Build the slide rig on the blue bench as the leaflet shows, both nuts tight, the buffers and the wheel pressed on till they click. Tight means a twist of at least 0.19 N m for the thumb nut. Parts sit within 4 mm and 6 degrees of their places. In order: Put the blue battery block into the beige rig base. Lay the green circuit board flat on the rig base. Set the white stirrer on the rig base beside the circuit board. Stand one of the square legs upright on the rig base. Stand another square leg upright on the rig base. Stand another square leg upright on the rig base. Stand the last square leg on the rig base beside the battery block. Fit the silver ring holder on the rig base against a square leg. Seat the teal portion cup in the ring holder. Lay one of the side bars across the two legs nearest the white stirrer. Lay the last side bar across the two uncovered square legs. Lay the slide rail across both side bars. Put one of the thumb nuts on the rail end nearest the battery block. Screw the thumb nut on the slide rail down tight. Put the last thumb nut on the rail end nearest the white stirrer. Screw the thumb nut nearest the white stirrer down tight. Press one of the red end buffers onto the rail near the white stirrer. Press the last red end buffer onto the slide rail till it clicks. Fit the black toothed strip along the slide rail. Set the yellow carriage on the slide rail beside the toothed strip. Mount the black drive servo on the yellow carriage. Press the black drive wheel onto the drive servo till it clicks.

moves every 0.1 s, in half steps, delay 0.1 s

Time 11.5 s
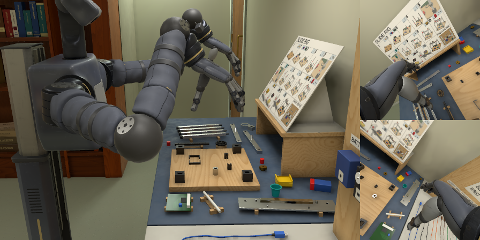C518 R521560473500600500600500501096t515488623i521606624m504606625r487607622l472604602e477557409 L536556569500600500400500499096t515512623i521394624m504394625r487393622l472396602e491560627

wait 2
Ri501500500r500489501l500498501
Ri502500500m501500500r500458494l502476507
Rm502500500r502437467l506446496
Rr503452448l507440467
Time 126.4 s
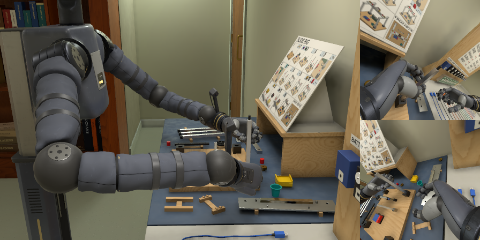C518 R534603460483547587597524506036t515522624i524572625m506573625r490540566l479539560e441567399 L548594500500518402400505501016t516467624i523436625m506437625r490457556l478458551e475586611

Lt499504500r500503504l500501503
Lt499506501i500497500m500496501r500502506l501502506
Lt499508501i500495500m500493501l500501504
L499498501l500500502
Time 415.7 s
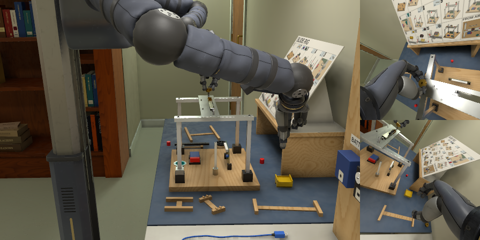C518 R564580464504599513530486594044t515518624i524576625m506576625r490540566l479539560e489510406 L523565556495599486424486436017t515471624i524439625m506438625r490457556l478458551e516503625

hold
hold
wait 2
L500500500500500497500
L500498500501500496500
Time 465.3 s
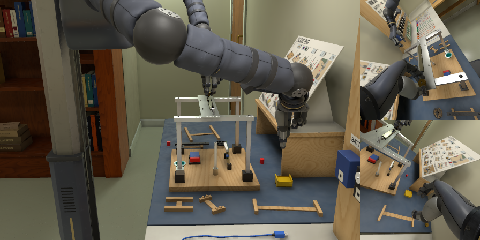C518 R564580464504599513530486594044t515518624i524576625m506576625r490540566l479539560e489510405 L522569555499600499483501599016t515470624i524439625m506438625r490457556l478458551e509469638

L506500500501524499500e515478476
L499500499500520500500e496520510
L496500501500520500500
L497500503500518500500
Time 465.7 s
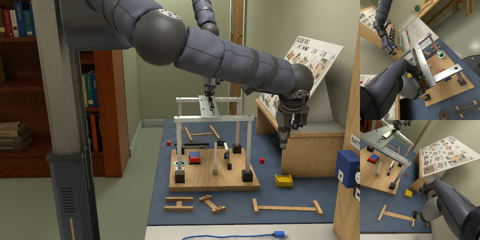C518 R564580463504599513530486594044t515518624i524576625m506576625r490540566l479539560e489510405 L523569555500600500498500600016t515470624i524439625m506438625r490457556l478458551e511467636

L499500501500518500500
L501500499500522500500e488542519
L500500497500538500500e490554516
L500500500500554500500
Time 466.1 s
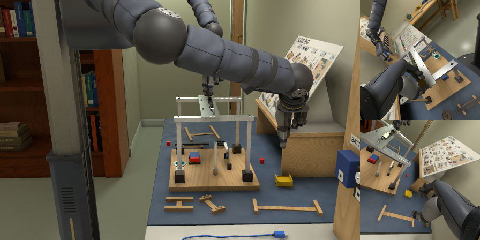C518 R564580463504599513530486594044t515518624i524576625m506576625r490540566l479539560e490509406 L523569555501600500519500598016t515470624i524439625m506438625r490457556l478458551e508478641

L499500501499564501500
L499500499499568501500
L500500497500568500500e533512460
L500500497501564499500e535504456
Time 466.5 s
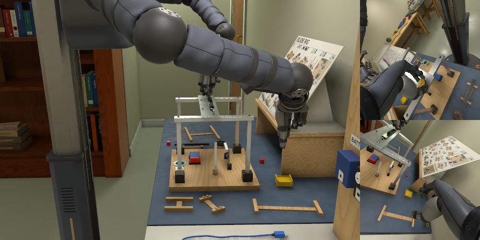C518 R564580464504599513530486594044t515518624i524576625m506576625r490540566l479539560e489510405 L523569555500600499564501577016t515470624i524439625m506438625r490457556l478458551e513484635

L501500499501554499500e529502459
L500500500501540501500
L499500501500522500500
hold
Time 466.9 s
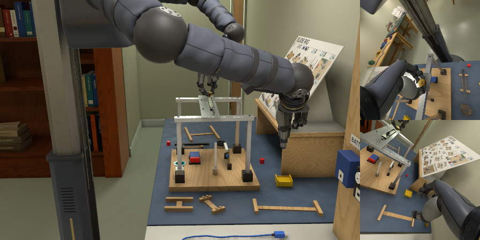C518 R564580463504599513530486594044t515518624i524576625m506576625r490540566l479539560e490509406 L523569555500600500584500554016t515470624i524439625m506438625r490457556l478458551e517485629

hold
hold
Lt500490498i498507498m501503499
Lt500496499i499503499m500501499
Lt500501500i500499500m500499500
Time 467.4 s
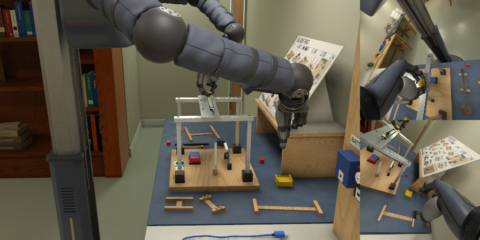C518 R564580464504599513530486594044t515518624i524576625m506576625r490540566l479539560e490509406 L523569555500600500584500554017t515470624i524439625m506438625r490457556l478458551e517485629

Lt500502500i500498500m499498500
Lt500503500i500497500m500497500
Lt500503500i500496500m500496500
Lt500504500i500494500m500495500r500501502l500500502
Lt500502500i500495500m500496500r500502506l500501504
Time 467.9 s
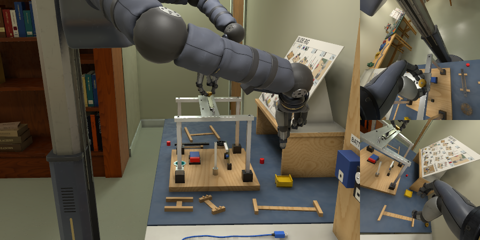C518 R564580464504599513530486594044t515518624i524576625m506576625r490540566l479539560e490509406 L523569555500600500584500554027t515475624i524433626m506433625r490458556l478458551e517485629

Lr500501505l501502506
Ll500501503
Lr500500502l500500502
L500492500m501500501r500500502l500500502
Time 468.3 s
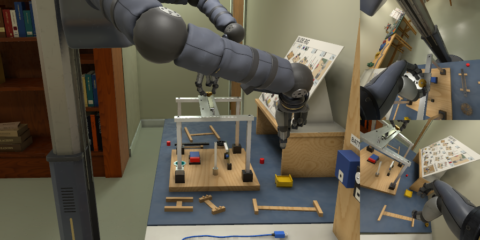C518 R564580464504599513530486594044t515518624i524576625m506576625r490540566l479539560e490509406 L523569555500600500584500554031t515476624i524430626m506430625r490459562l478460556e517485629

L501486499500498500500r500500502
L501488499500482500500r500500502
L499496501500460500500r500500502l500500501
L500500503500436500500e468490544
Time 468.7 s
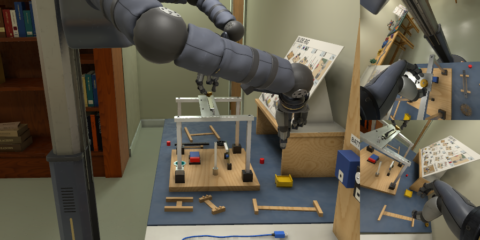C518 R564580463504599513530486594044t515518624i524576625m506576625r490540566l479539560e490509406 L523567555500600500575500566031t515476624i524430626m507430626r490459564l478460558e515484632

L500500503500416500500r500501501e460482553
L499500501500412500500r500501501l501501501e461476549
L499500501500418500500e471468533
L500498500499430499500e483458517
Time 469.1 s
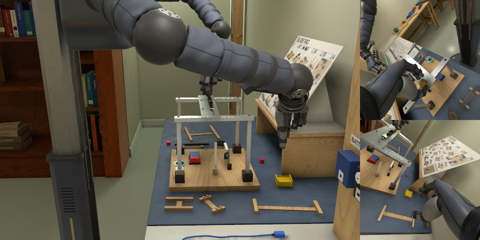C518 R564580464504599513530486594044t515518624i524576625m506576625r490540566l479539560e490509406 L523567556500600501522499597031t515476624i524430626m507430626r490460566l479461560e507479641

L499500499499444499500
L496500499499454501500e496476501
L497500497499458501500e482516519
Re499498499 L497500500500458500500e467550534
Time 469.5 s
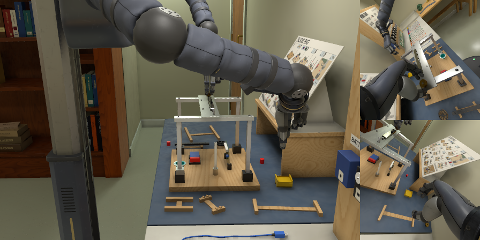C518 R564580463504599513530486594044t515518624i524576625m506576625r490540566l479539560e490509406 L523567555500600500485500599031t515476624i524430626m507430626r490460566l479461560e505475644

L499500501500450500500e457572536
L500500503500438500500e455578532
L503498503501430499500
L503498500501418499500
